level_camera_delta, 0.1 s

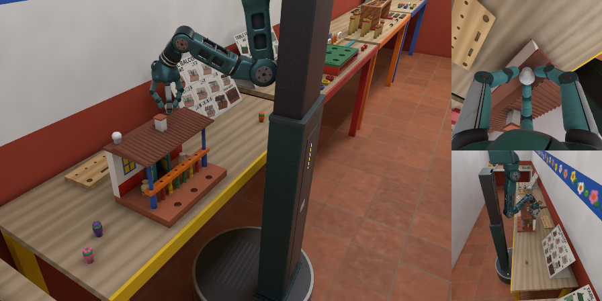R -195 536 1160, 0 100 0, 96 0 -29, 33, tips 0 -25 153, 21 12 153, -21 12 152. Base. Camera 774, 0 53 85, 100 0 0

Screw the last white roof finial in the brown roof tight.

R501501500500495501499t500500500i500500500m500500500 B500500500
